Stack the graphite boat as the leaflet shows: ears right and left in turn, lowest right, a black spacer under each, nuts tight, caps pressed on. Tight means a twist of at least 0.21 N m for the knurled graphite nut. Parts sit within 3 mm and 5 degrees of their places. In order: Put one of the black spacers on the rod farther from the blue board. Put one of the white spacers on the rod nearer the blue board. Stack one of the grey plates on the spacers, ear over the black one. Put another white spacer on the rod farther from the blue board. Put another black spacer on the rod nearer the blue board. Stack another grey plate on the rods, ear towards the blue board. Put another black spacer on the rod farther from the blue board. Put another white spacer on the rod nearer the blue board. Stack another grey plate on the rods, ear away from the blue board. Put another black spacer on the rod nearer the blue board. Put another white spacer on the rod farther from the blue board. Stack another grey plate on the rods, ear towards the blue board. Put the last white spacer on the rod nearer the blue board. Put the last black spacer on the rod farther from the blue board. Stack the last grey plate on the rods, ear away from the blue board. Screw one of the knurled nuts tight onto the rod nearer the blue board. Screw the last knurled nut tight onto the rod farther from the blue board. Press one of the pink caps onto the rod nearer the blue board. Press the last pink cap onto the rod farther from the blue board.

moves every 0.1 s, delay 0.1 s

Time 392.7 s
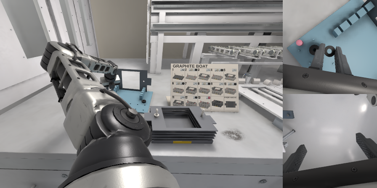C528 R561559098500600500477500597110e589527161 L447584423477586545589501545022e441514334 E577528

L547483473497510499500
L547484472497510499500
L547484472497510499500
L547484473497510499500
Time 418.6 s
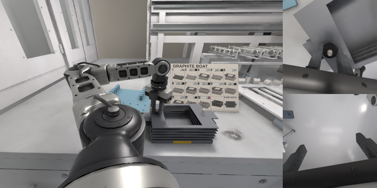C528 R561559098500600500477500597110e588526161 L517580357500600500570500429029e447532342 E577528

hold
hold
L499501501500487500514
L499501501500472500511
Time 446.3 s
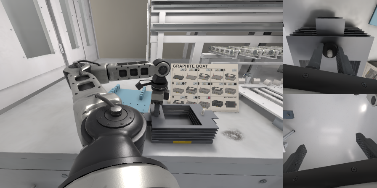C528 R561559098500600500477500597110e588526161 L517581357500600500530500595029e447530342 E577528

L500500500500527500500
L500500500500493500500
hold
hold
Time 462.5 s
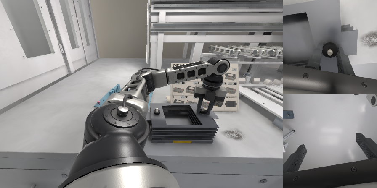C528 R561559098500600500477500597110e588526161 L571579357500600499589500454031e501540354 E577528

L500500501500547500500
L500500501500534500500
L500500501500519500500
hold
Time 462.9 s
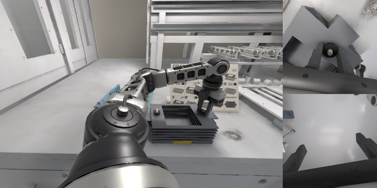C528 R561559098500600500477500597110e589526161 L571580357500600499544500410031e501540354 E577528

hold
hold
L501500501501487500515
L501500501501473500509
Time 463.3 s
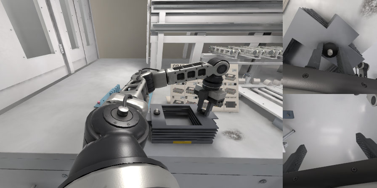C528 R561559098500600500477500597110e589526161 L571580357500600500545500411031e501540354 E577528

L500500500500458499500
L500500500500447499500
L500500500500441500500
L500501500500440500500e502499500
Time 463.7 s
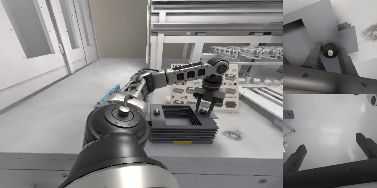C528 R561559098500600500477500597110e589526161 L571580357500600500591500458040e501541353 E577528

L500500499500441500500
L500499500500441500500
L500500500499440500500
L500500500500440500500
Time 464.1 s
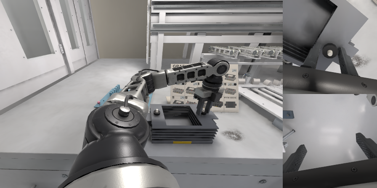C528 R561560098500600500477500597110e589526161 L571580357500600500590500544040e501541353 E577528

L500500500500441500500e501499500
L500501500500441500500
L500500500500440500500
L500500500500440500500
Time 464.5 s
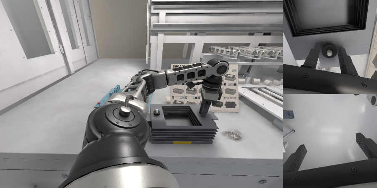C528 R561560098500600500477500597110e589527161 L571581357500600500512500599040e501542353 E577528

L500500500500441500500
L500500500500441500500e498497501
L500500500500440500500
L500499500500440500500
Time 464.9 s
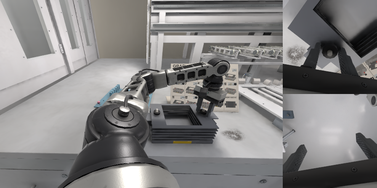C528 R561559098500600500477500597110e588526161 L571580357500600500439500579040e501540353 E577528

L500500500500441500500
L500500500500441500500
L500500500500440500500
L500500500500442500500
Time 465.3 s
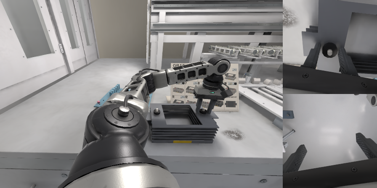C528 R561558098500600500477500597110e588526161 L571579357499600500400499491040e502541353 E577528

L500500500500453499500
L500500500500468499460
L500500500500494500500
L500500500500519500500
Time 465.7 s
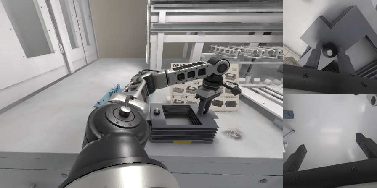C528 R561558098500600500477500597110e588526161 L571579357500600500416500446031e501542353 E577528

L500500500500541500500e500497500
L500500500500554500500
L500500500500559500500
L500500500500559500500
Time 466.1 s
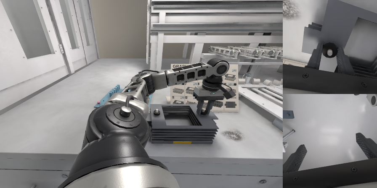C528 R561560098500600500477500597110e589526161 L571580357500600500400500507031e501542353 E577528

L499500500500559500500
L499500500500560500500
L499500500500560500500e499495501
L499500500500560500500
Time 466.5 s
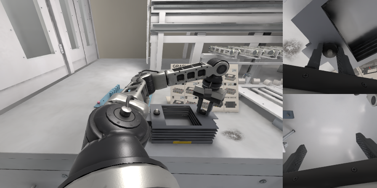C528 R561559098500600500477500597110e588526161 L571580357500600500442500582031e501542353 E577528

L499500500500559500500
L499500500500559500500
L499500500500560500500
L499500500500560500500
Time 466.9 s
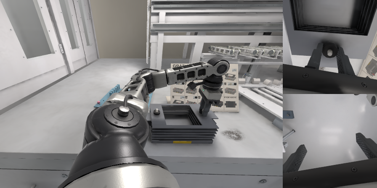C528 R561559098500600500477500597110e588526161 L571580357500600500527500596031e501541353 E577528

L499500501500560500500
L499500501500559500500
L499500501500559500500
L499500501500560500500
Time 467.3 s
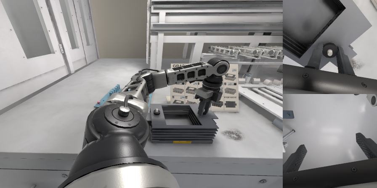C528 R561559098500600500477500597110e588526161 L571580357500600500592500540031e501541353 E577528

L499500501500560500500e499495501
L499500501500559500500
L500500501500559500500
L500500501500558500500
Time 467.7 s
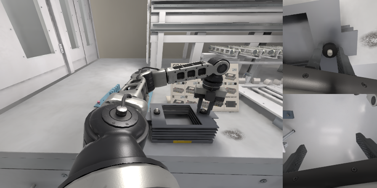C528 R561559098500600500477500597110e588526161 L571580357500600500583500444031e501539354 E577528

L500500501500547500500
L500500501500534500500
L500500501500519500500
hold
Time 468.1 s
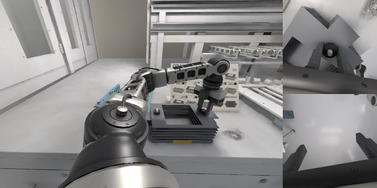C528 R561559098500600500477500597110e588526161 L571580357500600500545500411031e501540354 E577528

hold
hold
L500500501500487500515
L500500501500473500509
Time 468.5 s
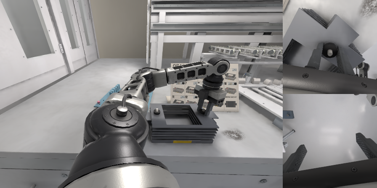C528 R561559098500600500477500597110e588526161 L571580357500600500549500413033e501540354 E577528

L500500501500458500500
L500500499500446500500
L500500499500441500500
L500501500500441500500e500499500
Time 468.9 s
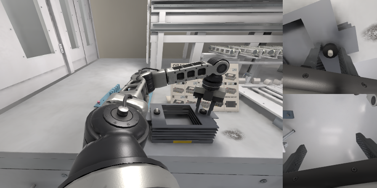C528 R561559098500600500477500597110e588526161 L571580357500600500595500468040e501540353 E577528

L500500500500441500500
L500500500500440500500
L500500500500440500500
L500500500500440500500
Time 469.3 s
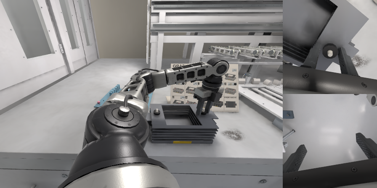C528 R561559098500600500477500597110e589526161 L571580357500600500590500544040e501541353 E577528

L500500500500441500500e501499500
L500500500500441500500
L500500500500440500500
L500500500500440500500
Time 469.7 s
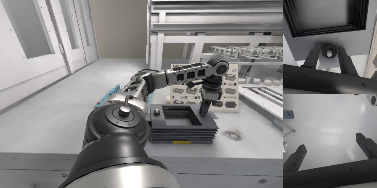C528 R561559098500600500477500597110e589526161 L571580357500600500523500597040e501541353 E577528

L500500500500441500500
L500500500500441500500e501499500
L500500500500440500500
L500500500500440500500
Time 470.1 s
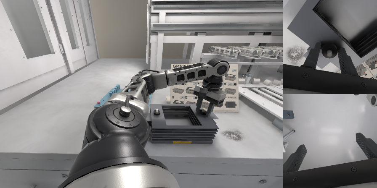C528 R561559098500600500477500597110e589526161 L571581357500600500430500572040e501542353 E577528

L500501500500441500500
L500500500500441499500
L500500500500440499500e498497501
L500500500500442500500
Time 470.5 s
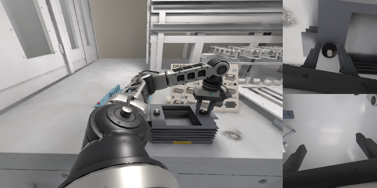C528 R561559098500600500477500597110e589526161 L571581357500600500400500503040e501542353 E577528

L500499500500453500500
L500500500500468500460
L500500500500494500500
L500500500500519500500
